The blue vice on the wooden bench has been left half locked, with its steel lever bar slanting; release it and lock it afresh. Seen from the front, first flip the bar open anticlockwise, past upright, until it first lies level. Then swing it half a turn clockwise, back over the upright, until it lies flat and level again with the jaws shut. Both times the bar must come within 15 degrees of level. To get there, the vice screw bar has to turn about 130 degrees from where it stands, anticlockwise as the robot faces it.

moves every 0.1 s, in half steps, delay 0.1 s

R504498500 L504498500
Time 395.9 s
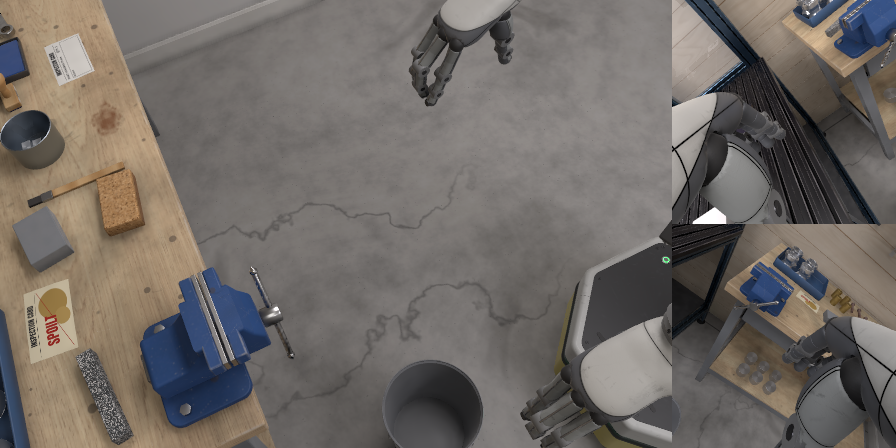C560 R529665401501600499410500457104t509490633i525612635m507613635r489613631e566636495 L550675296500600500591500542104t509510633i525388635m507387635r489387631e635638241

Rt501505501i500504499m500501500
Rt504527505i501516493m500510499r500504499
Rt511565500i503531482m499525495r498513496
Rt517594480i504537473m499538487r495532484
Rt517587466i503527478m498540478r494532482
Ri501513488m499523485r494529479
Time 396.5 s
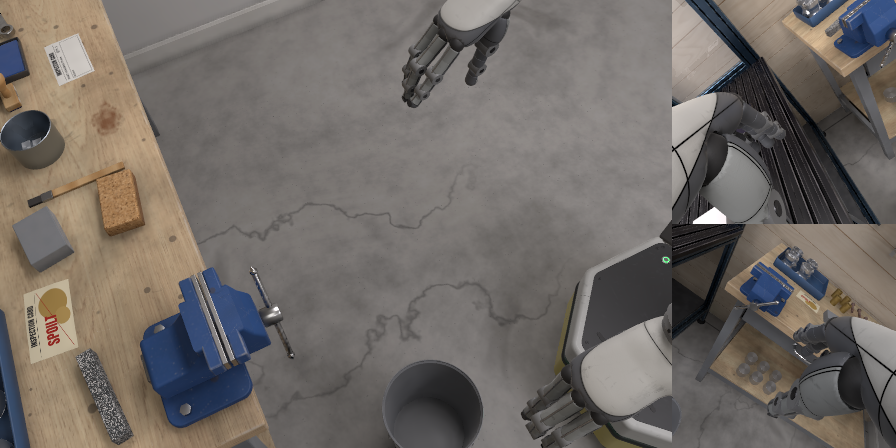C560 R529665401501600499410500457054t524579623i528648613m506651623r484642619e566636495 L550675296500600500591500542104t509510633i525388635m507387635r489387631e635638241

Ri500505494m499511490r497510491
Rt502509491i501503497m500503497
Rt500501497i502493506m500471518r501484512
Rt499493500i503482516m500410515r503439521
Rt498486501i502475519m501385473r507396492
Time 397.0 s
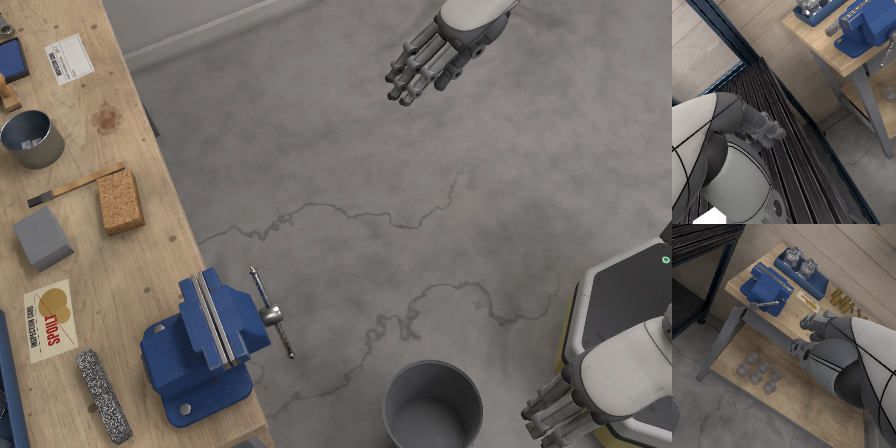C560 R529665401501600499410500457019t530602602i530646614m505628634r482633623e566636495 L550675296500600500591500542104t509510633i525388635m507387635r489387631e635638241

Rt497484500i501474517m501414440r507406447
Rt498490500r505449434
Rt499494500i500490505
Rm500500494
Rm500500497r500501497
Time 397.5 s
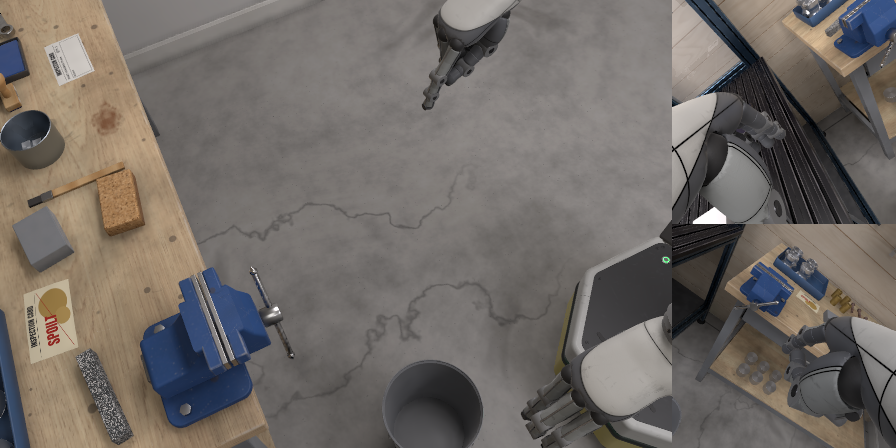C560 R529665401501600499410500457000t527587602i531620631m505542576r489540564e566636495 L550675296500600500591500542104t509510633i525388635m507387635r489387631e635638241

R489508491494502505500t500498501i500499500
R468524477487506509500
R449540464479508512500t500499500m501500497
R434552456471510515500
R427560450468512519500
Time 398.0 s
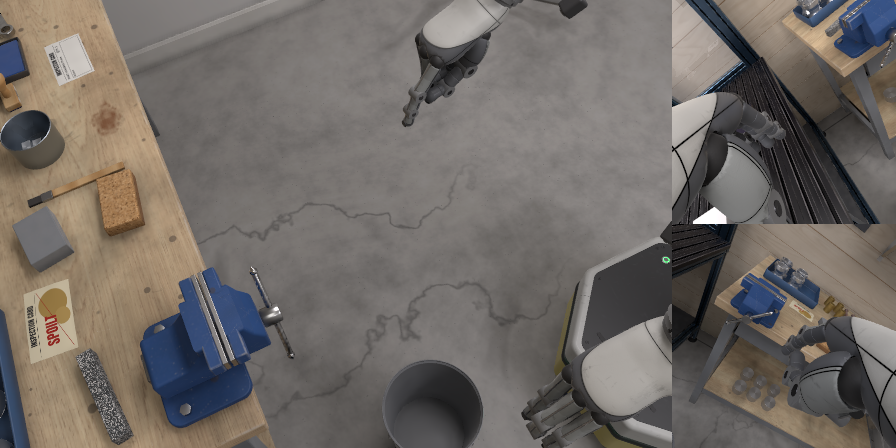C560 R518673393493599485408488463000t527586602i531619631m506542575r489541563e565644493 L550675296500600500591500542104t509510633i525388635m507387635r489387631e635638241

R427562448468512521500
R429562448468512521500m500500497
R431562448466514521500e503606466
R437564449466514521500
R443566451466514521500
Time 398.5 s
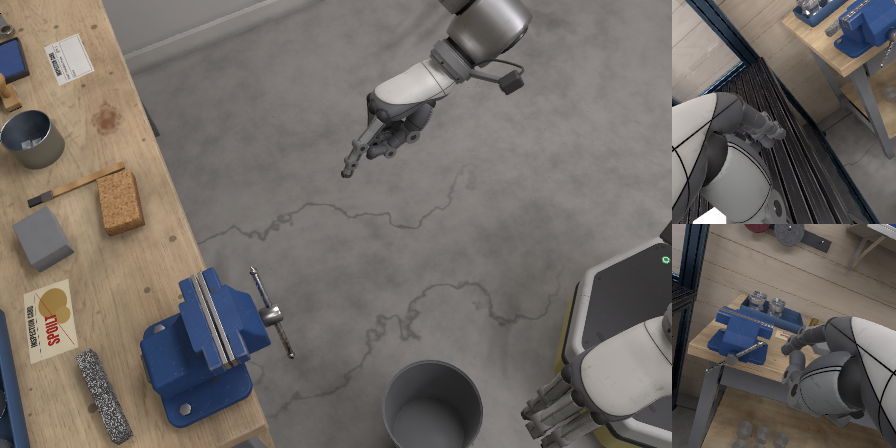C560 R498689379474588459409464481000t527586602i531619631m505543574r489541563e565668485 L550675296500600500591500542104t509510633i525388635m507387635r489387631e635638241

R450562454468514521500m500500497
R454556456470512519500e527612441
R463544463475510516500e547636423
R474532476483508512500m501500497e572652403
R476532482483508512500e593658373
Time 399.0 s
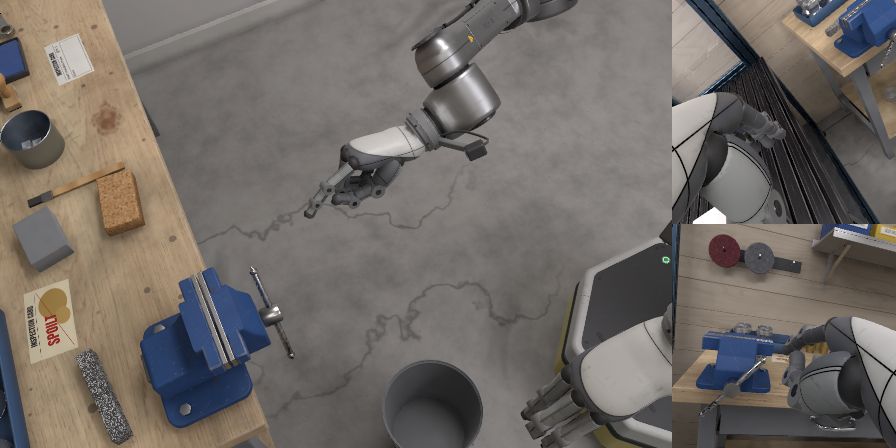C560 R486702368459572444413450498000t527586602i531619631m505543572r489541563e575700469 L550675296500600500591500542104t509510633i525388635m507387635r489387631e635638241

R470540481481510514500e596636355
R465552473477512514500e582600356
R461560463471512517500e563564368
R458564460470514519500e540536390
R463562463470514519500e516514414
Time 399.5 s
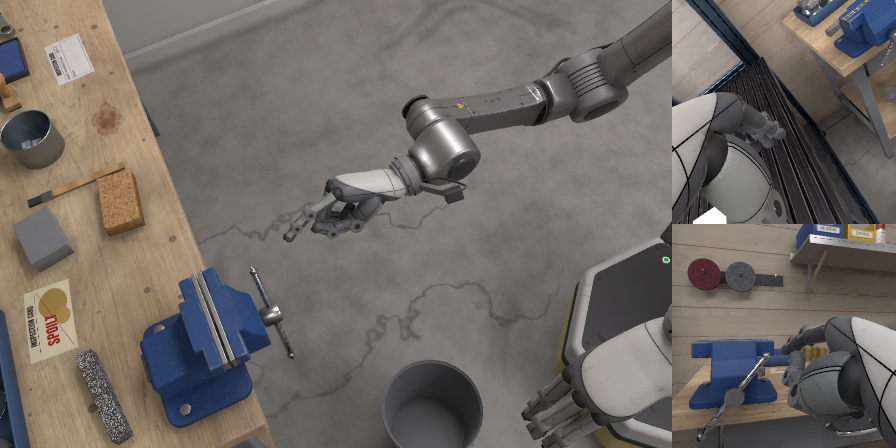C560 R475715360447553434421442518000t527586602i531619631m506543572r489541563e592722437 L550675296500600500591500542104t509510633i525388635m507387635r489387631e634638241

R469554469473512516500
R478544476477510514500
R486530481485508509500
R495514492492506505500
hold
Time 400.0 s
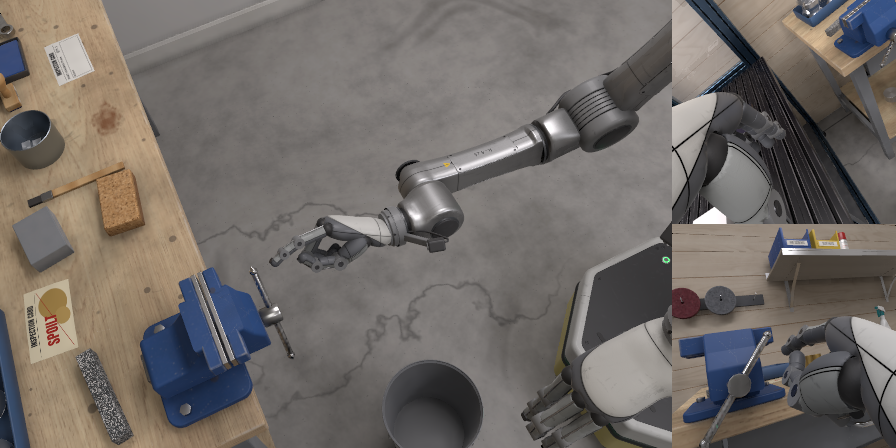C560 R469724354437535431429438533000t527586602i531619631m506543572r489541563e592722426 L550675296500600500591500542104t509510633i525388635m507387635r489387631e635638241

R502498502
hold
R496500496
R482506481e465480489
R471510472
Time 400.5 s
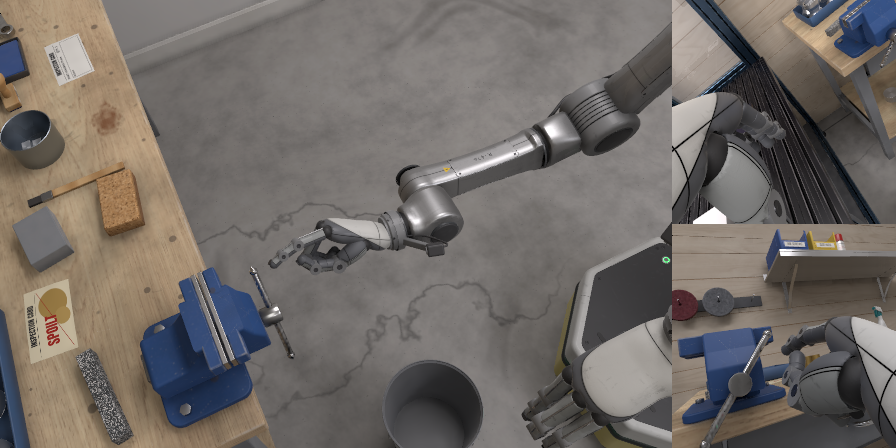C560 R467725352437535431429438534000t527586602i531619631m506543572r489541563e589720424 L551675296500600500591500542104t509510633i525388635m507387635r489387631e635638241

R465508473
R473500472 L502498500
R488488475
R502478478e488488483
R512468475
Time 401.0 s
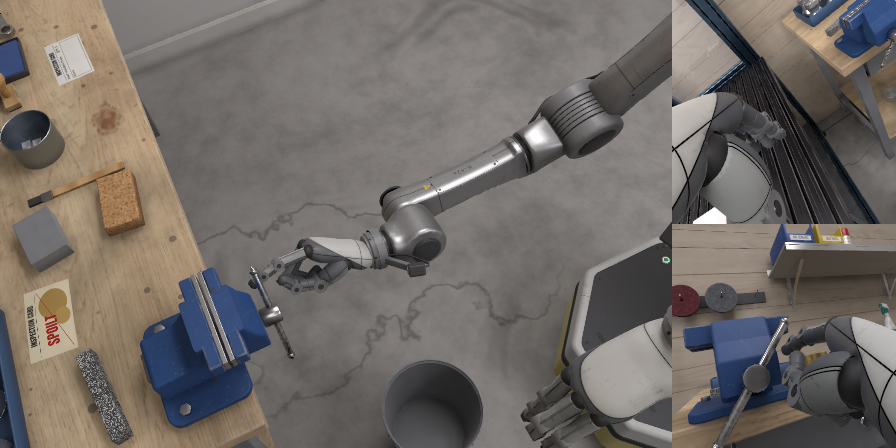C560 R461724345437535431429438534000t527586602i531619631m506543572r489541563e582715419 L550675296500600500591500542104t509510633i525388635m507387635r489387631e635638241

R517468470 L502498502
R524468458
R529474447
R533486441
R531502441i504498501 L504498500
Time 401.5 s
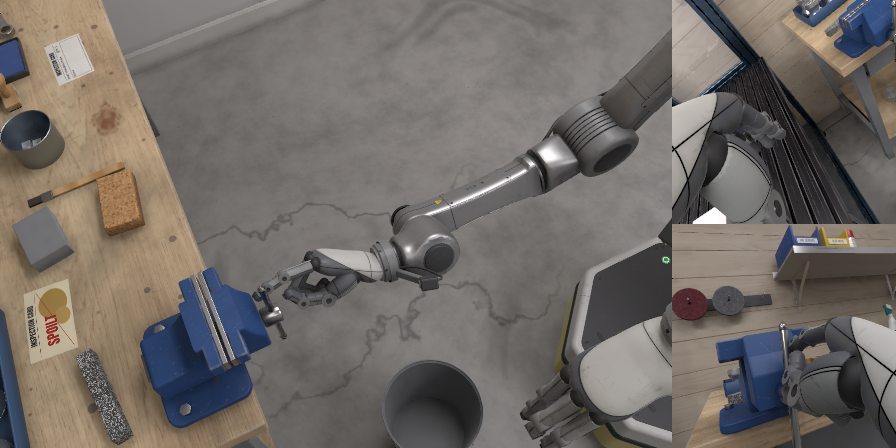C560 R466719334437535431429439535000t527586602i528622629m506543572r489541563e588717409 L550675296500600500591500542104t509510633i525388635m506387635r489387631e635638241

R529518443
R526530452i505495502
R521536464i505493503
R514536477i504492503e478486498
R509528487i501492503e476486504
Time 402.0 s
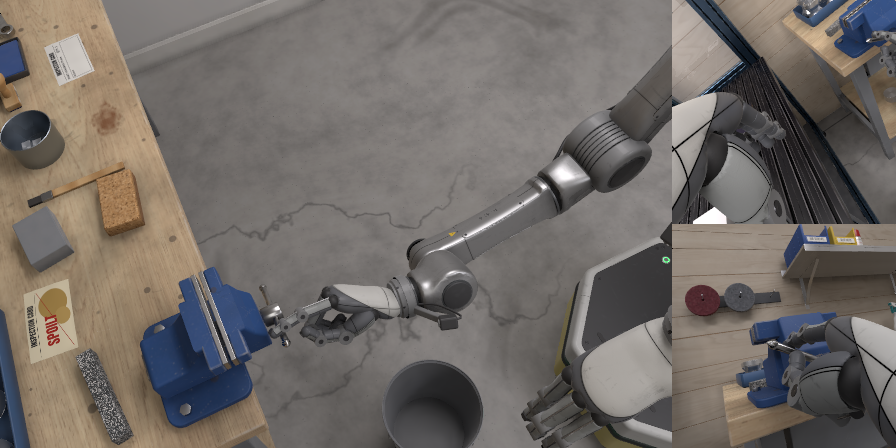C560 R471726324436534431429438534000t527586602i534623629m506543572r489541563e588715403 L551675296500600500591500542104t509510633i525388635m507387635r489387631e635638241

R506520495i499491504
Ri499491503 L502498502
Ri498492503
hold
hold
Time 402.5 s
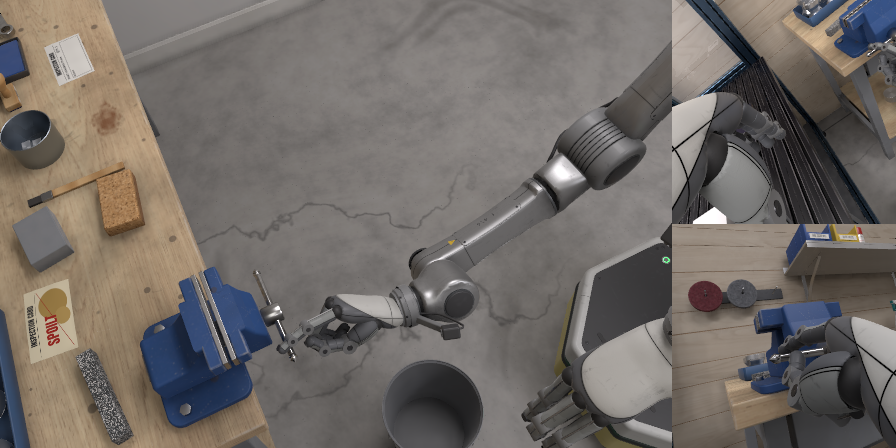C560 R472729323437535431429438534000t527586602i534615632m506543572r489541563e586714404 L551675296500600500591500542104t509510633i525388635m507387635r489387631e635638241

Ri498498501
Ri497499501
R507496505i497499500
R517486515i497499500
R528484524i497499500
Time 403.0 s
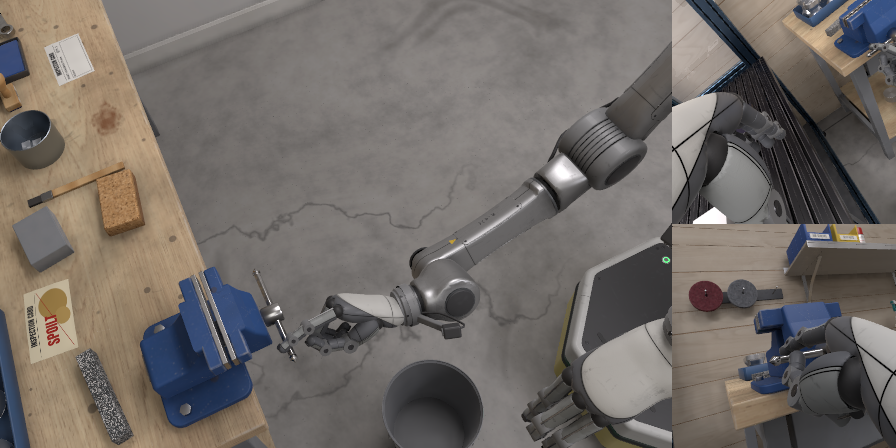C560 R473728324437535431429438534000t527586602i531615632m506543572r489541563e589716404 L550675296500600500591500542104t509510633i525388635m507387635r489387631e635638241

R532494525i498501500
R528510520i500503499
R515528511i501503499
R500538502
R485538491
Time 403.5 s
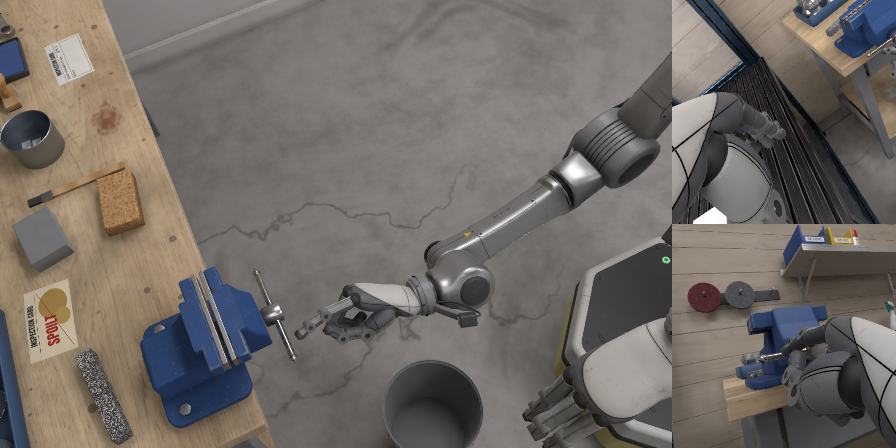C560 R478733327437535431429438534000t527586602i530618631m506543572r489541563e593720408 L551675296500600500591500542104t509510633i525388635m507387635r489387631e635638241

R476528484
R476514480e440456483
R480500482
R489484489
R499470494
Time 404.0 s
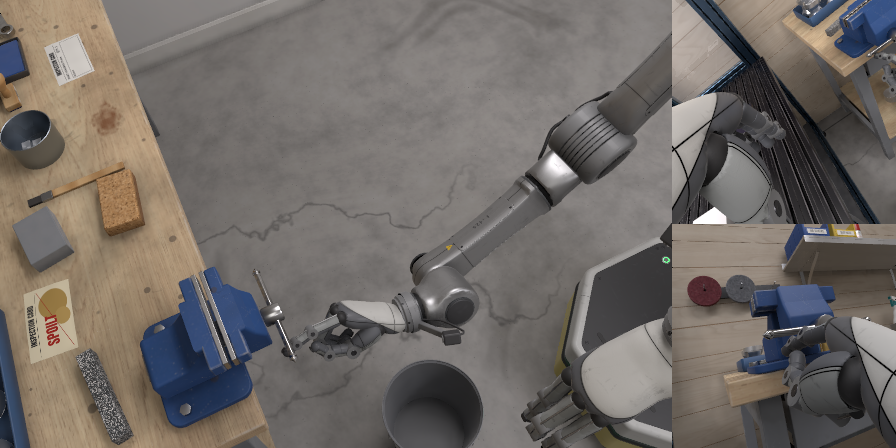C560 R472736323437535431429438534000t527586602i531618631m506543572r489541563e583712405 L550675296500600500591500542104t509510633i525388635m507387635r489387631e635638241

R502456500
R499446506
R493438517i503504498
R487438529i504505498
R479446540i504507498
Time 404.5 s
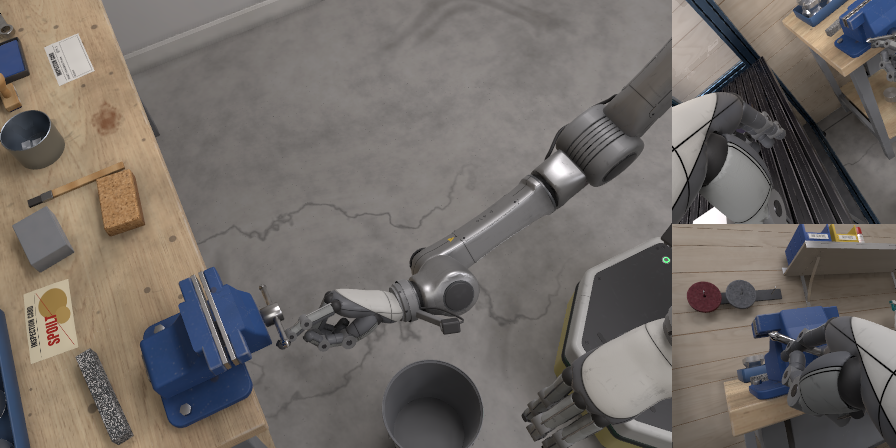C560 R471724326437535431429439534000t527586602i528610634m506543572r489541563e587715406 L551675296500600500591500542104t509510633i525388635m507387635r489387631e635638241

R474460548i505507498
R471476557i504511496
R471492561i503513495
R473508563i501514494
R475524560i500511496
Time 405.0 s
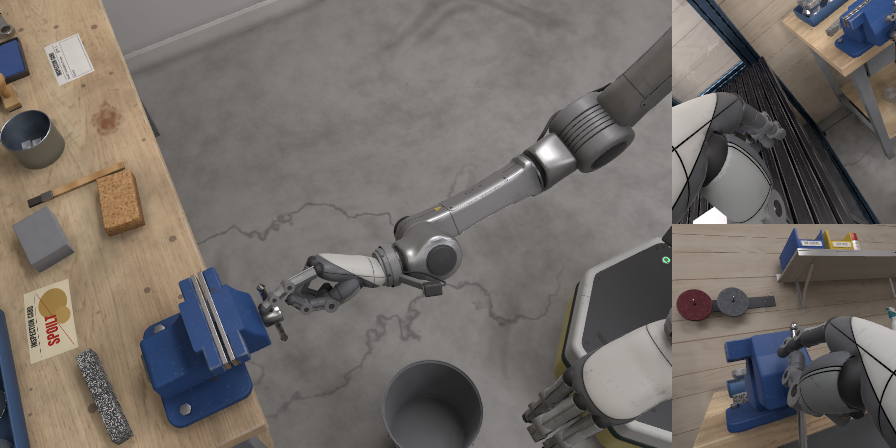C560 R465720338437535431429438533000t527586602i536618631m506543572r489541563e583715416 L551675295500600500591500542104t509510633i525388635m506387635r489387631e635638241

R480536550i497509496
R483538540i495506498
R489536529i494504498
R492532519i493503499
R497524510i494499501
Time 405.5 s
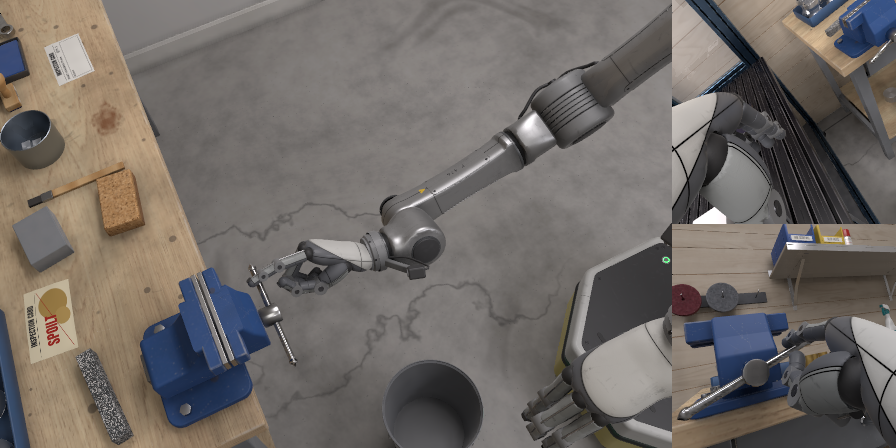C560 R461729346437534431430437534000t527586602i534627627m506543572r489541563e577712423 L551675296500600500591500542104t509510633i525388635m507387635r489387631e635638241

R501514506i494496502
Ri496494503
R502500502i497494503 L502498502
Ri498493503
Ri498495502
R506496503i498494503
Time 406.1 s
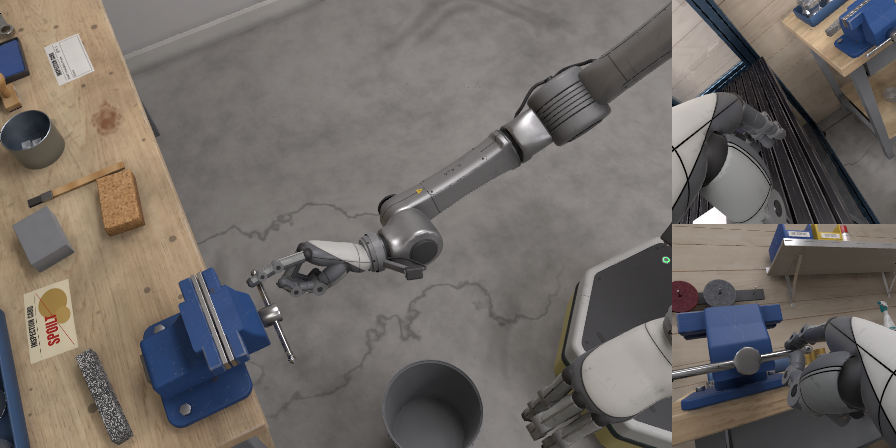C560 R460731347437535431429438534000t527586602i531625628m506543572r489541563e577711424 L551675296500600500591500542104t509510633i525388635m507387635r489387631e635638241

R515486507i498493503
R526476516i499492503
R541468531i499492503
R558464545i500496501
R571462554i501501500
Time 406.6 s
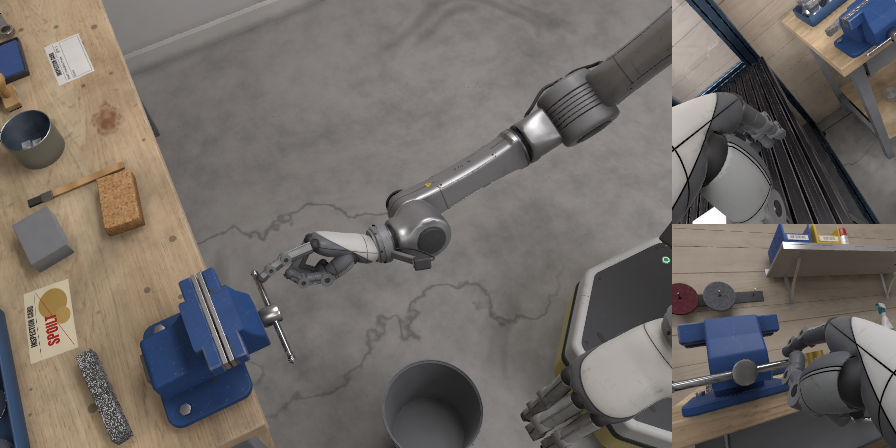C560 R466726352437535431429438534000t527586602i529616632m506543572r489541563e588720428 L550675296500600500591500542104t509510633i525388635m507387635r489387631e635638241

R577462557i502503499
R575466556
R565470550
R550478540
R533486527
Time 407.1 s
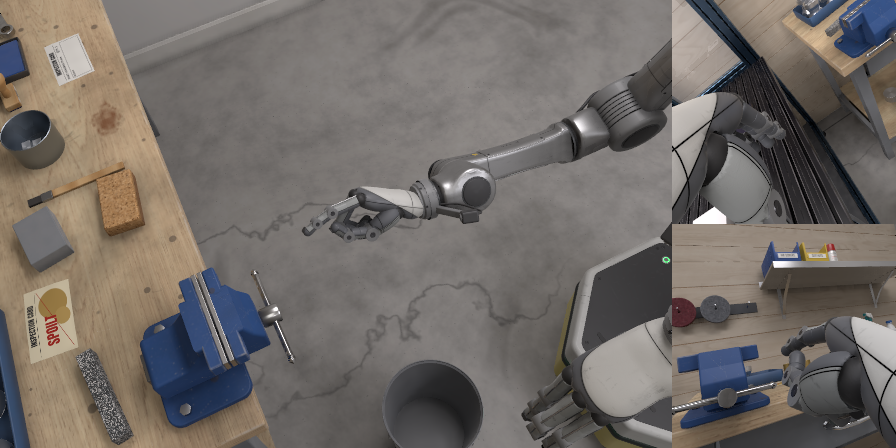C560 R484718366437535431429438534000t527586602i531618631m506543572r489541563e610730432 L551675296500600500591500542104t509510633i525388635m507387635r489387631e635638241

R517492513e506502524
Re494498519
R500498504
hold
hold
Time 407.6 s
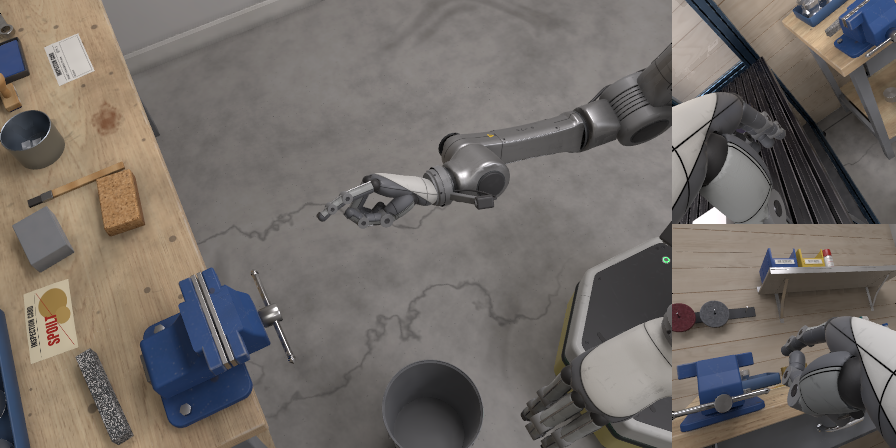C560 R487717369437535431429438534000t527586602i531618631m506543572r489541563e612730435 L550675296500600500591500542104t509510633i525388635m507387635r489387631e634638241

hold
hold
R504496502
hold
hold
hold
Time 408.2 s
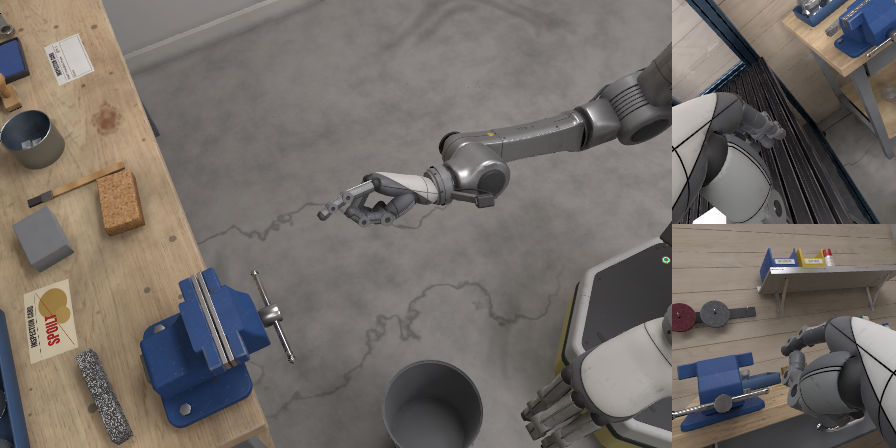C560 R487716369437535431429438534000t527586602i531618631m506543572r489541563e612730436 L550675296500600500591500542104t509510633i525388635m507387635r489387631e635638241

hold
hold
hold
hold
hold
